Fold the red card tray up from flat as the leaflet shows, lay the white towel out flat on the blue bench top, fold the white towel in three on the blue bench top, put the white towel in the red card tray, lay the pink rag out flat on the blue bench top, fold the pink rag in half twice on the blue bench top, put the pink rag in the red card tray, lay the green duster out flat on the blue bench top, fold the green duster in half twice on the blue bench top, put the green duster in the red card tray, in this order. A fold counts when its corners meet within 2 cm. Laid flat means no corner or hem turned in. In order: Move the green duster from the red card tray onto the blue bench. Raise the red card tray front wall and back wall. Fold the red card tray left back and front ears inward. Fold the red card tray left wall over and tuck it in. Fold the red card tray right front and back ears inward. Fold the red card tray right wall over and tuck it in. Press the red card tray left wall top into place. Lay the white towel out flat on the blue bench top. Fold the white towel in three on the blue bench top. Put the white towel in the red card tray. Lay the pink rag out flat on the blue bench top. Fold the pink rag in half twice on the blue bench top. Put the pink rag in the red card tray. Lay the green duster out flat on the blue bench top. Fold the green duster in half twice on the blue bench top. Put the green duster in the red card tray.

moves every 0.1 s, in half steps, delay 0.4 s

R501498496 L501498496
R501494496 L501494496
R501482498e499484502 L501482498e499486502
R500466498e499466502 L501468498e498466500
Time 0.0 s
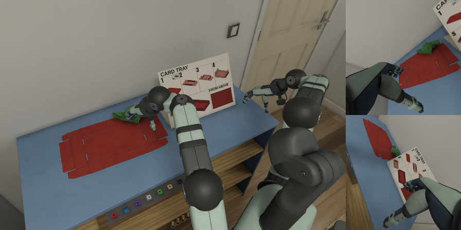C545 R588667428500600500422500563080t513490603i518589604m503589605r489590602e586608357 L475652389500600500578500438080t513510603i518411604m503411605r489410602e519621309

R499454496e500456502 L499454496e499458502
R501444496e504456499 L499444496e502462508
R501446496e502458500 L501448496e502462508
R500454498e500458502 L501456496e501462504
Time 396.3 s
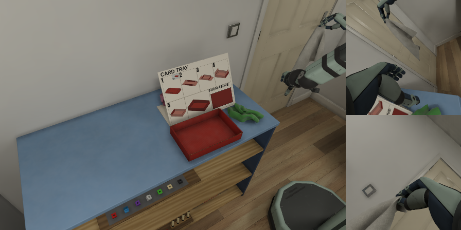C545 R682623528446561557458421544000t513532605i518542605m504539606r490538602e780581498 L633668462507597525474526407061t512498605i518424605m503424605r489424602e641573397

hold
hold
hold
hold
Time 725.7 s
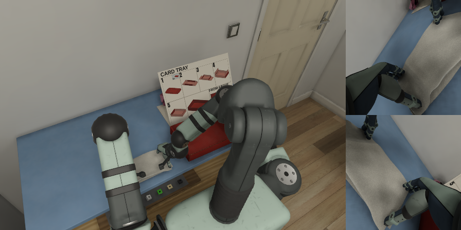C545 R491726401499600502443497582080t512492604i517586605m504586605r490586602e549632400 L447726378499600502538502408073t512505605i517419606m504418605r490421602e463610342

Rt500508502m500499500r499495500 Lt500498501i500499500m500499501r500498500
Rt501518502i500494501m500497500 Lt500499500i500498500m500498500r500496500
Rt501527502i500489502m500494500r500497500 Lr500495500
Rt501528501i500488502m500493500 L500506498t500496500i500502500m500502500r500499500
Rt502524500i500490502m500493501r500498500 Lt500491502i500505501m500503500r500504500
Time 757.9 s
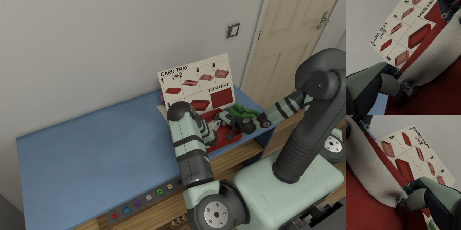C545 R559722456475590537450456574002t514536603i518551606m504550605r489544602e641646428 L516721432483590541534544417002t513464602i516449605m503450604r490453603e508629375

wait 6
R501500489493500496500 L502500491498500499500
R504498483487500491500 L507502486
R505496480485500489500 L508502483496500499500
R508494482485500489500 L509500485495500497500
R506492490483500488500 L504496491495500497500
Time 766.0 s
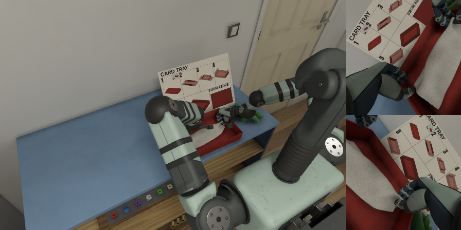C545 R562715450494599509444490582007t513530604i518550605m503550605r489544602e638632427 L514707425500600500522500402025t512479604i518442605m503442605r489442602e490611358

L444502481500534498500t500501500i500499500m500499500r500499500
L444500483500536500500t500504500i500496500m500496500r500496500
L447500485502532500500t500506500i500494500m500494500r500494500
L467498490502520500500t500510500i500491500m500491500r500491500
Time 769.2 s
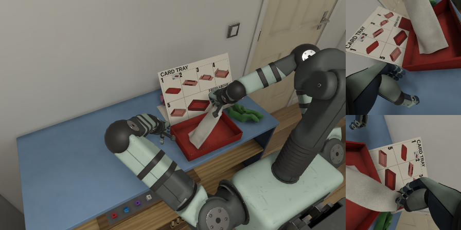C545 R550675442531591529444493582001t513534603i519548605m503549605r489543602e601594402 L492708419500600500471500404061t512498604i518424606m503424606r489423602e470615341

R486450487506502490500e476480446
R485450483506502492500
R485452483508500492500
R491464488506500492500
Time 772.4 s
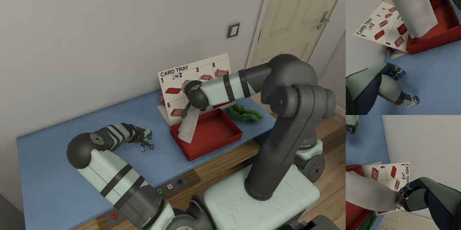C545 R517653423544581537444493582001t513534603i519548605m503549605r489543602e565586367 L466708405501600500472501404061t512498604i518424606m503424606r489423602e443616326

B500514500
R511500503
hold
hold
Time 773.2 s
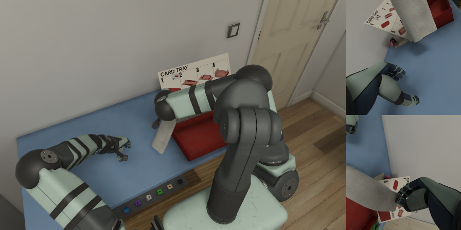C545 R501653414544582537444493582001t513534603i519548605m503549605r489543602e550586359 L449707396500600500471500404061t512498604i518424606m503424606r489423602e428615318

hold
hold
hold
hold
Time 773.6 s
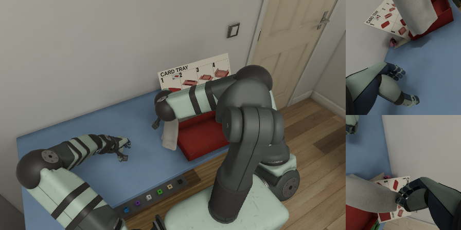C545 R499653413544581537444493582001t513534603i519548605m503549605r489543602e549586359 L448708395501600500471501404061t512498604i518424606m503424606r489423602e427616317

hold
hold
hold
hold
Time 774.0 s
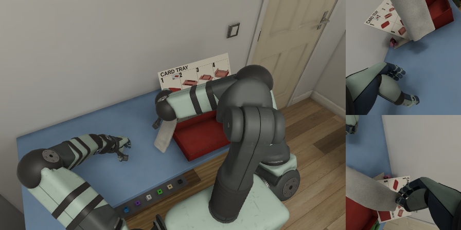C545 R500653413544582537444493582001t513534603i519548605m503549605r489543602e550586359 L449708395500600500471500404061t512498604i518424606m503424606r489423602e427616317

hold
hold
hold
hold
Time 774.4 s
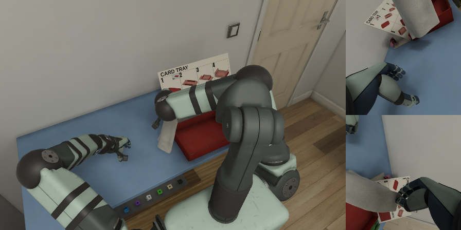C545 R500653413544582537444493582001t513534603i519548605m503549605r489543602e550586359 L448708395500600500471500404061t512498604i518424606m503424606r489423602e427616317

hold
hold
hold
hold
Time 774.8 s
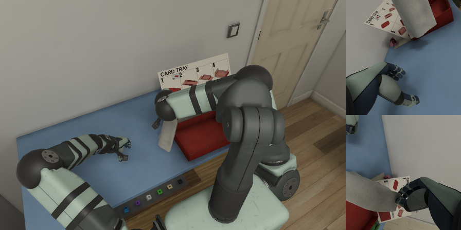C545 R500653413544582537444493582001t513534603i519548605m503549605r489543602e550586359 L448708395500600500471500404061t512498604i518424606m503424606r489423602e427616317

hold
hold
hold
hold
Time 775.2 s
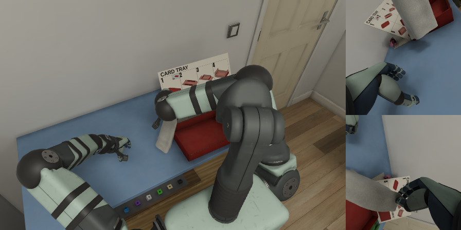C545 R500653413544582537444493582001t513534603i519548605m503549605r489543602e550586359 L449708395500600500471500404061t512498604i518424606m503424606r489423602e427616317

hold
hold
hold
hold
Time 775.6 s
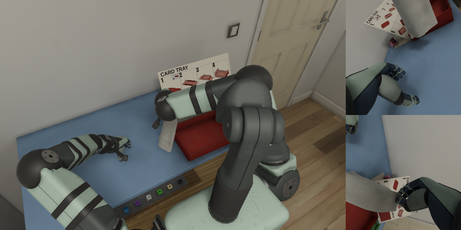C545 R500653413544582537444493582001t513534603i519548605m503549605r489543602e550586359 L449708395500600500471500404061t512498604i518424606m503424606r489423602e427616317

hold
hold
hold
hold
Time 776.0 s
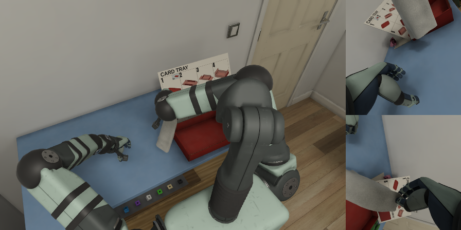C545 R500653413544582537444493582001t513534603i519548605m503549605r489543602e550586359 L449708395500600500471500404061t512498604i518424606m503424606r489423602e427616317

hold
hold
hold
hold
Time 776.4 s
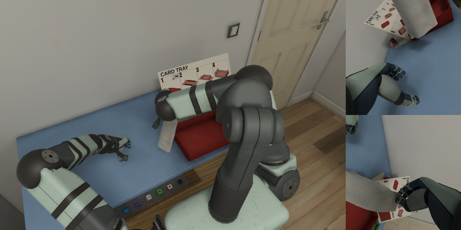C545 R500653413544582537444493582001t513534603i519548605m503549605r489543602e550586359 L449708395500600500471500404061t512498604i518424606m503424606r489423602e427616317

hold
hold
hold
hold
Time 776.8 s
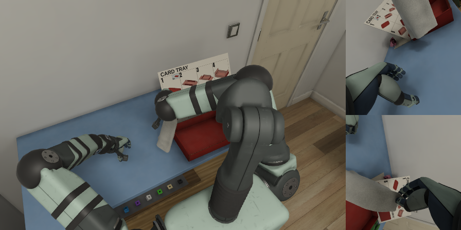C545 R500653413544582537444493582001t513534603i519548605m503549605r489543602e550586359 L449708395500600500471500404061t512498604i518424606m503424606r489423602e427616317

hold
hold
hold
hold
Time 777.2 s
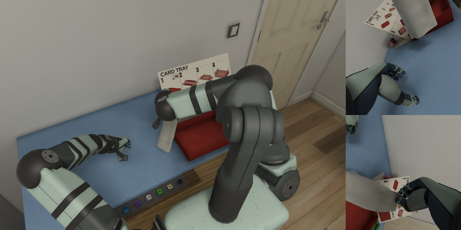C545 R500653413544582537444493582001t513534603i519548605m503549605r489543602e550586359 L449708395500600500471500404061t512498604i518424606m503424606r489423602e427616317

hold
hold
hold
R479504481494498508500 L475496490506502499500
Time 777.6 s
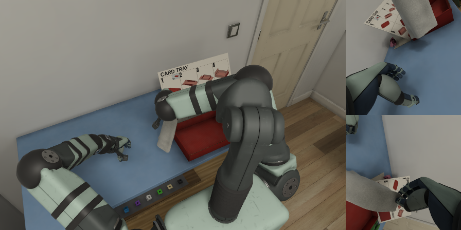C545 R500653413544582537444493582001t513534603i519548605m503549605r489543602e550586359 L449708395500600500471500404061t512498604i518424606m503424606r489423602e427616317

R454508464489496515500 L450494482510504498500
R442506457488496519500 L439496480512504497500
R444506456486496520500 L439500480512504497500
R449508461486494520500 L441504480510504498500
R454512464486494520500 L444504481510504498500
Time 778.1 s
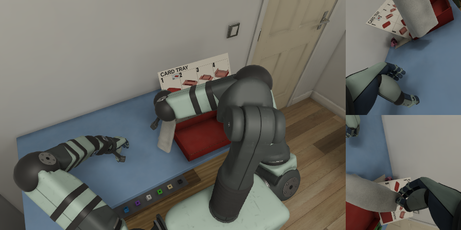C545 R495654410539585534443493582001t513534603i519548605m503549605r489543602e548586359 L443707394501600504470504405061t512498604i518424606m503424606r489423602e424617313

R456514466486496518500 L445504479511506495500
R456516466487496516500 L444506475511506495500
R458520465489496515500 L440508474511506495500
R458522465489496515500 L438510476512506497500
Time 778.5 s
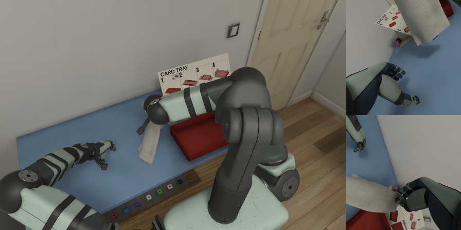C545 R482656400525593527441493580001t513534603i519548605m503549605r489543602e546588360 L429708390504599512467513406061t512498604i518424606m503424606r489423602e418621304

R461524467489496515500 L436510477512506497500
R466524469489494515500 L439508480511506495500
R481514480 L464504486
R496504493
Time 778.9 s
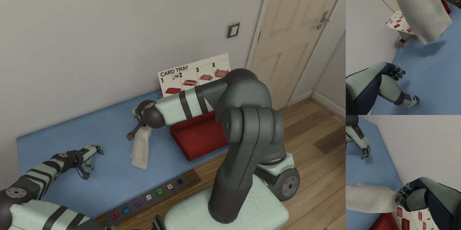C545 R471661393513597519440493579001t513534603i519548605m503549605r489543602e542590361 L416710385508598520463522410061t512498604i518424606m503424606r489423602e414628297

hold
hold
L504498499
hold
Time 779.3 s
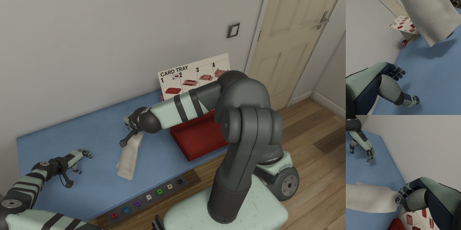C545 R465665388507599514438493578001t514534603i519548605m503549605r489543602e540592362 L407711382511596525461527412061t512498604i518424606m503424606r489423602e412632295

L502498501
L505498503
hold
hold
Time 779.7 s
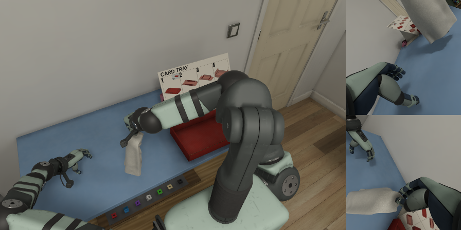C545 R466665388507599514438493578001t514534603i519548605m503549605r489543602e540592362 L407711382511596525461527412061t512498604i518424606m503424606r489423602e412632295

hold
hold
hold
hold
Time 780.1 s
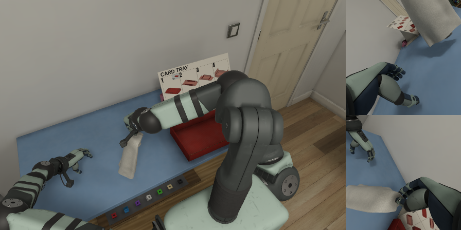C545 R466665388507599514438493578001t514534603i519548605m503549605r489543602e540592362 L408711383511596525461527412061t512498604i518424606m503424606r489423602e412632295

hold
hold
hold
hold
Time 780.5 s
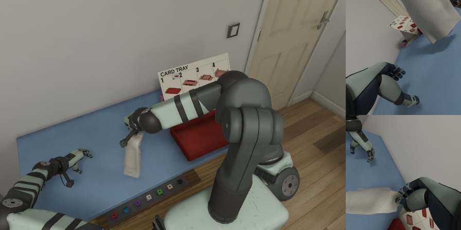C545 R465665388507599514438493578001t514534603i519548605m503549605r489543602e540592362 L408711383511596525461527412061t512498604i518424606m503424606r489423602e412632295

hold
hold
hold
hold
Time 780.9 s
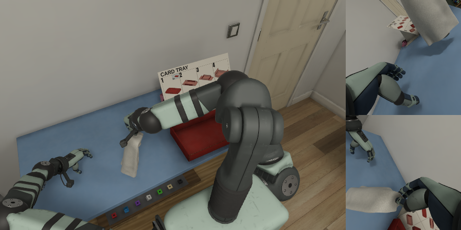C545 R466665388507599514438493578001t514534603i519548605m503549605r489543602e540592362 L408711383511596525461527412061t512498604i518424606m503424606r489423602e412632295

hold
hold
hold
hold
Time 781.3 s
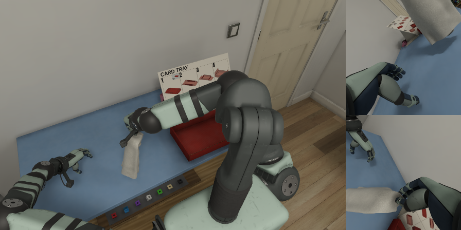C545 R465665388507599514438493578001t514534603i519548605m503549605r489543602e540592362 L408711383511596525461527412061t512498604i518424606m503424606r489423602e412632295

hold
hold
hold
hold
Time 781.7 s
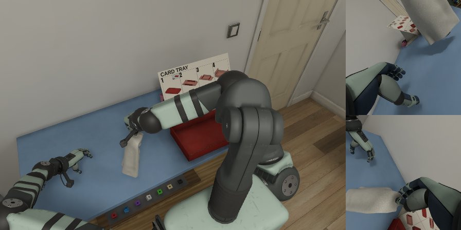C545 R465665388507599514438493578001t514534603i519548605m503549605r489543602e540592362 L408711383511596525461527412061t512498604i518424606m503424606r489423602e412632295

hold
hold
hold
hold
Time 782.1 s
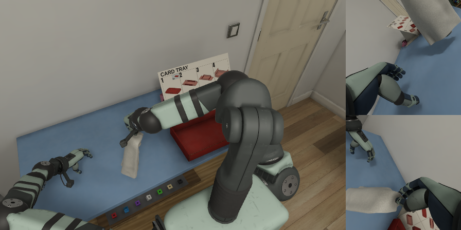C545 R465665388507599514438493578001t514534603i519548605m503549605r489543602e540592362 L408711383511596525461527412061t512498604i518424606m503424606r489423602e412632295

hold
hold
hold
hold
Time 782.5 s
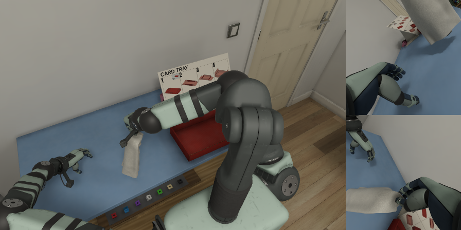C545 R465665388507599514438493578001t514534603i519548605m503549605r489543602e540592362 L408711383511596525461527412061t512498604i518424606m503424606r489423602e412632295

hold
hold
hold
hold
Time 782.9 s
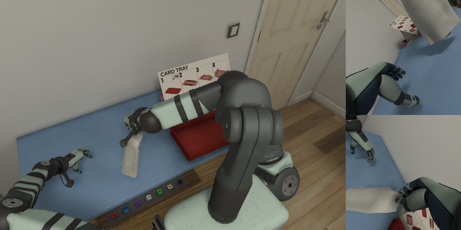C545 R465665388507599514438493578001t514534603i519548605m503549605r489543602e540592362 L408711383511596525461527412061t512498604i518424606m503424606r489423602e412632295

hold
hold
hold
hold
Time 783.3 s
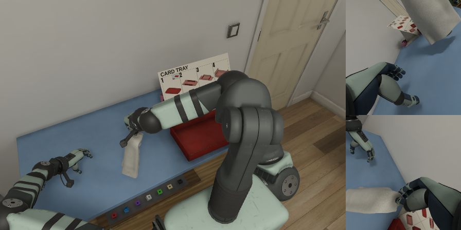C545 R465665388507599514438493578001t514534603i519548605m503549605r489543602e540592362 L408711383511596525461527412061t512498604i518424606m503424606r489423602e412632295

hold
hold
R495510489
R488520478
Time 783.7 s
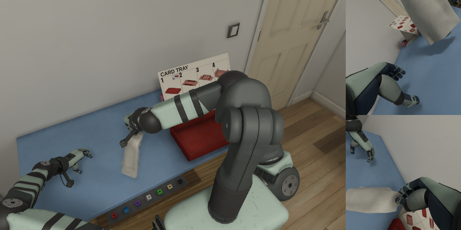C545 R465665388507599514438493578001t514534603i519548605m503549605r489543602e540592362 L408711383511596525461527412061t512498604i518424606m503424606r489423602e412632295

R486526477
R488526484e476520504
R497526497
R508524506498502500500
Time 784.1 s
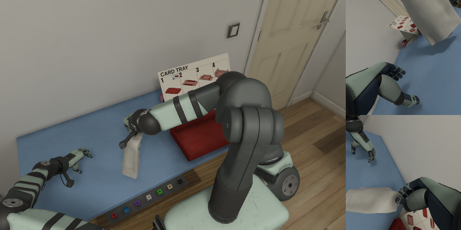C545 R464667386507599514438493578001t514534603i519548605m503549605r489543602e538593361 L408711383511596525461527412061t512498604i518424606m503424606r489423602e412632295

R514524513
R517526516
R519528518
R519526518500502502500
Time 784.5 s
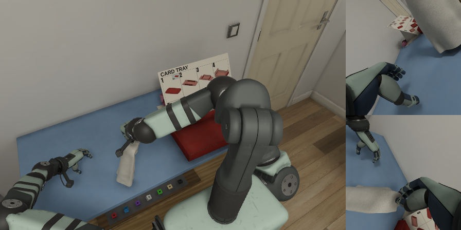C545 R462673385507599514439493579001t514534603i519548605m503549605r489543602e535596363 L408711383511596525462527412061t512498604i518424606m503424606r489423602e412632295

R519526518
R521524517500502500500
R525524516500502500500
R527524518500504500500
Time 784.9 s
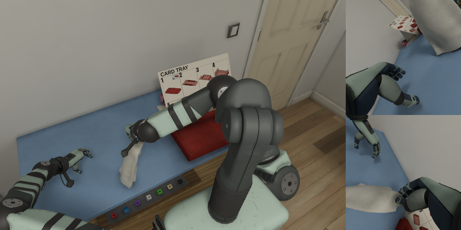C545 R466679389506599514439493579001t514534603i519548605m503549605r489543602e535598367 L408711383511596525461527412061t512498604i518424606m503424606r489423602e412632295

R525524516
R522524515500502500500
R522526515500502500500
R522524515500502500500
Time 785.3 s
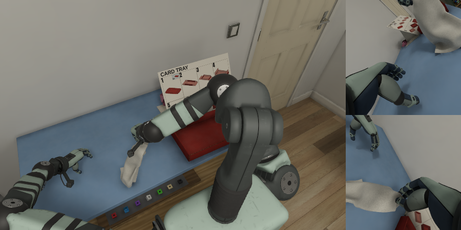C545 R470685393507599513441493580001t514534603i519548605m503549605r489543602e537600370 L408711383511596525461527412061t512498604i518424606m503424606r489423602e412632295

R524526515500502500500
R524530515500502500500
R526530514502502500500
R528530512500502500500
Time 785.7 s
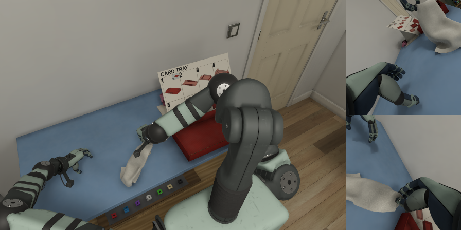C545 R474691397507599513442493581001t513534603i519548605m503549605r489543602e537602374 L408711383511596525461527412061t512498604i518424606m503424606r489423602e412632295

R526530512500504500500
R526530512
R525530510500502500500
R523528509
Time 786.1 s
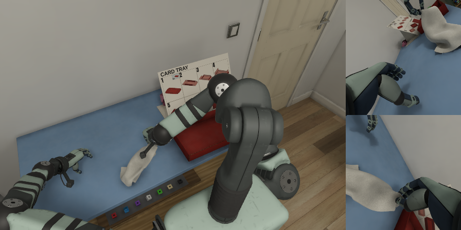C545 R480698400508599513443493582001t513534603i519548605m503549605r489543602e538604377 L408711383511596525461527412061t512498604i518424606m503424606r489423602e412632295

R516518504
hold
hold
hold
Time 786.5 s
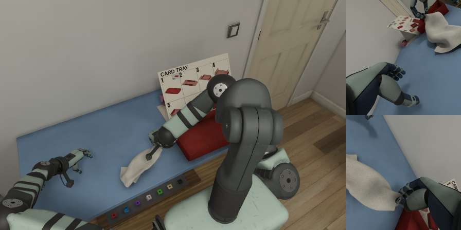C545 R484704403508599513445493583001t513534603i519548605m503549605r489543602e538607381 L408711383511596525461527412061t512498604i518424606m503424606r489423602e412632295

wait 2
R504508509501500506500 L507496496498496500500i500499500r500502500
R506518517503500512500 L513494495496492501500t501494500i500502500m500501500r500503500
R509524520503500512500 L515492494497490503500t501499500i500500499r500501500
R510524522503500512500 L515492492497492503500t500497500i500503500m500504500r500503500
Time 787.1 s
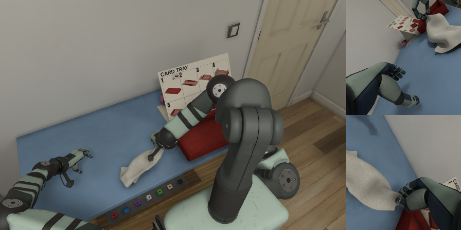C545 R485705403508599513445493583001t513534603i519548605m503549605r489543602e538608381 L408711383511596525461527412061t512498604i518424606m503424606r489423602e412632295

R510524524505500511500 L513492493496492501500t500498500i499500500m500501500e500492490
R510524522505498511500e514528530 L513492493496490501500t500491500i500504501m500502500r500504500
R513520511502498510500 L513492495495490503500t500498500i500503500m500502500r500502500
R518516499 L516490496495492503500t500497500i500502500r500503500
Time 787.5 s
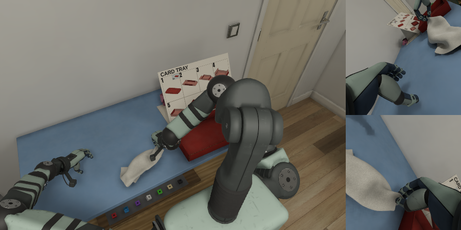C545 R485709407501599515446488583001t513534603i519548605m503549605r489543602e540612385 L410710382509597523466525409057t513495605i518425605m503425606r489425602e412629293

R519512495499500504500 L516490496496492501500t500491499i500506499m500505499
R516514492500500506500 L515492494496490501500t500499500i500501500m500503500r500503500
R518514489 L515492494496490501500i500503500m500503500
R520516489501500504500 L515490494496492501500t500503500i500502500m500502500r500502500
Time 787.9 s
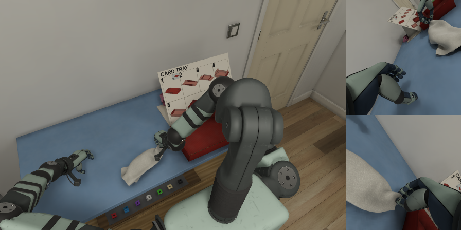C545 R487714410494598517446482582001t513534603i519548605m503549605r489543602e542616390 L412709381506598520472521406050t513490605i518428606m503428606r489428602e413627291

R518514491501498504500 L521492493494490501500
R516514492499498504500 L525492492494490501500t500499500i500501500m500502500r500502500
R516514490498500500500 L529494491496490501500t500498500i500501500m500501500
R512514489496500499500 L529496491496488501500t500492500i500504500m500502500r500502500
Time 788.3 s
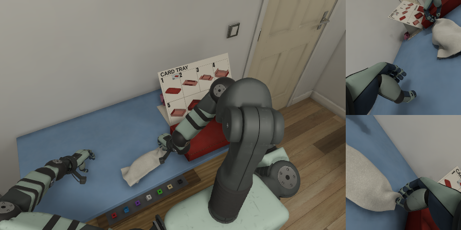C545 R491718409491598517446480582001t513535603i519548605m503549605r489543602e542618391 L414708380504598518479518404044t513488604i517431605m503431605r489431602e413624290

R511512487495500497500 L526496489496488501500t500499500i500501500m500501500
R513512486495500495500 L528494489496488499500t500493499i500504499m500503499r500502500
R513512486495500497500 L528494489494488500500t500502500i500501500m500501500r500501500
R512512489495500497500 L528492489496490501500t500501500m500501500r500501500
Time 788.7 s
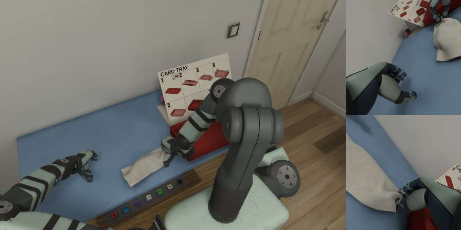C545 R494721407489598516446480582001t513535603i519548605m503549605r489543602e543620392 L419707378502599514487515402041t513487604i517433605m503433605r490433602e415621289

R507510494493500496500 L529494491496490501500r500501500
R503508495490500492500r500499500 L529496491494488501500i500501500m500501500r500502500
R503510497487500491500 L529496491494488501500t500497500i500502500
R506510499488500493500 L525496492496490501500t500500501i500501500m500501500r500501500
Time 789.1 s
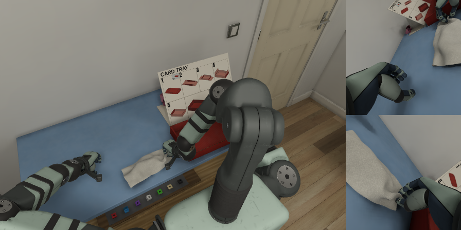C545 R496724404492599513446485583001t513534603i519547605m503549605r489543602e543621393 L425706376501599511496511401035t513483604i517436605m503435605r490435602e416618289

R506506499493500496500t501515494i498491497m500494498r500502500 L517496494t500500501
Rt500503499i498497499m500498499r500506500 Lt500501500
R503506497t499495501i499502500m500501500r500508500
Rt500494501i499503500
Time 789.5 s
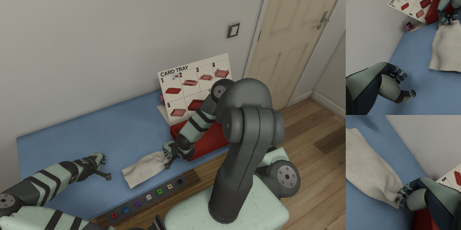C545 R496725403496600505445494583001t513535603i519547605m503549605r489543602e545620394 L430705373499600507504507400034t513484604i517437605m503436605r490436602e418614291

Rt500494501m500501500
Rt500495501i500504501m500502501r500502500
Rt500494500i500508501m501506500r500505500
R506504500i500509501m501508500
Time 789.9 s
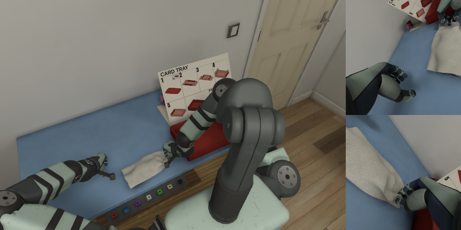C545 R496725403498600503445496584004t513532604i518548605m503549605r489549602e545620394 L431705373499600507506507400035t513484605i517437605m503436605r490436602e418614291

Ri500509501
Rt500499500i500508501m500505501
Rm500503501
Rt500497500i500508501m500505501r500503500
